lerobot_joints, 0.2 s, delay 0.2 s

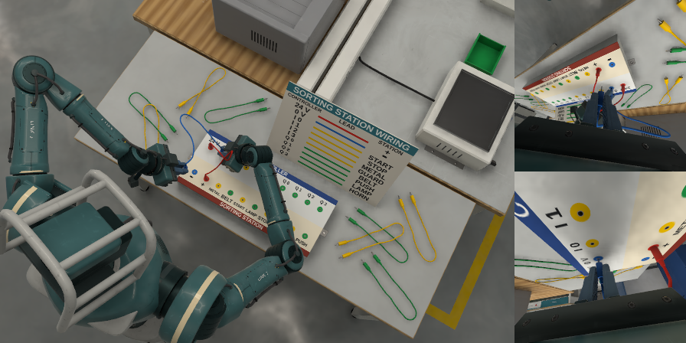R joints 45 23 -59 79 79 -62 -53, 489 3 81, 1 65 -76, -100 0 -1, 11. L joints 111 31 -129 137 46 -48 82, 355 55 194, 37 -34 -86, 67 74 0, 10. Torso joints 476. Base. Camera 111 -325 1511, 25 13 -96, 49 -87 1
{"right_j1.pos": 45.1, "right_j2.pos": 22.7, "right_j3.pos": -59.3, "right_j4.pos": 79.0, "right_j5.pos": 79.3, "right_j6.pos": -62.5, "right_j7.pos": -52.9, "right_grip.pos": 10, "left_j1.pos": 110.5, "left_j2.pos": 31.3, "left_j3.pos": -129.5, "left_j4.pos": 136.7, "left_j5.pos": 45.6, "left_j6.pos": -47.6, "left_j7.pos": 81.8, "left_grip.pos": 9, "t1.pos": 475.9, "forward.pos": 0.0, "left.pos": 0.0, "turn_left.pos": 0.0}

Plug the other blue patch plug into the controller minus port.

{"right_j1.pos": 44.9, "right_j2.pos": 22.5, "right_j3.pos": -59.4, "right_j4.pos": 78.3, "right_j5.pos": 79.3, "right_j6.pos": -62.1, "right_j7.pos": -53.4, "right_grip.pos": 0, "left_j1.pos": 110.6, "left_j2.pos": 31.3, "left_j3.pos": -129.5, "left_j4.pos": 136.7, "left_j5.pos": 45.6, "left_j6.pos": -47.6, "left_j7.pos": 81.7, "left_grip.pos": 0, "t1.pos": 475.7, "forward.pos": 0.1, "left.pos": 0.0, "turn_left.pos": 0.0}
